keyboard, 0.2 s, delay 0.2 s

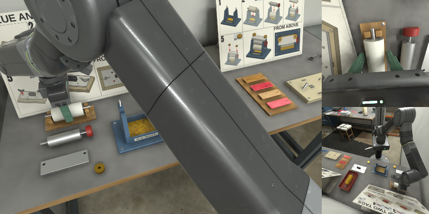R -271 497 451, 0 100 0, 34 0 -94, 55. Base. Camera 535, 2 72 69, 100 -2 0

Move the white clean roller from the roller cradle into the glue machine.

> r1 x22
